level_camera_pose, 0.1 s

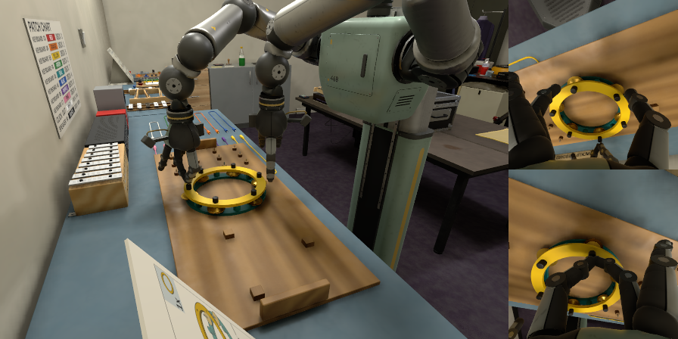R -171 343 670, 0 100 0, -69 0 72, 0, tips 0 -5 144, 23 93 137, 0 6 146, -23 93 137. L 41 317 696, 0 100 3, -4 3 -100, 100, tips 0 60 145, 23 -103 129, 0 -58 147, -23 -102 129. Base. Camera 1239, 0 43 90, 100 0 0
R457586417500600500431500572000t500500500i500500500m500500500r500500500 L510579424500600503496503400100t500500500i500500500m500500500r500500500 B500500500

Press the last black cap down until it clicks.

R457586418500600500431500572000t500527481i500496503m500459468r500496503 L510579424500600503496503400101i500500501
